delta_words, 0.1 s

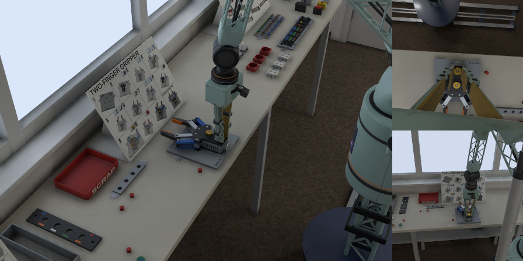R 96 1215 1417, 0 100 0, -53 0 -85, 23. Base. Camera 2105, 0 65 76, 100 0 0

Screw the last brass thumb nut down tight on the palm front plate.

R right 0 cw 19 close 11 B500500500
